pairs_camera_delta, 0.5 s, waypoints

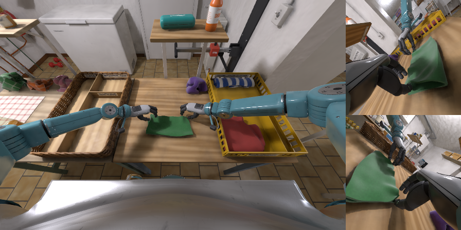R 75 2 659, -32 37 87, -84 -54 -8, 28, tips 15 25 124, 21 69 125, 4 69 125. L -118 12 648, 33 37 87, -84 54 9, 28, tips 15 -25 124, 21 -68 125, 4 -68 125. Base. Head 0 57. Camera 582, 0 -54 -84

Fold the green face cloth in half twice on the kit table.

R: position x=-1 y=-1 z=-1 rotation rx=+0.0 ry=+0.0 rz=+0.1 grip=-1 thumb thumb_x=+1 thumb_y=+0 thumb_z=+0 index index_x=+0 index_y=+0 index_z=+0 middle middle_x=+0 middle_y=+0 middle_z=+0 | L: position x=+0 y=-4 z=+3 rotation rx=+0.1 ry=+0.0 rz=-0.1 grip=+1 thumb thumb_x=+0 thumb_y=+0 thumb_z=+0 index index_x=+0 index_y=+0 index_z=+0 middle middle_x=+0 middle_y=-1 middle_z=+0 | base forward=+0 left=+0 turn_left=+0.0
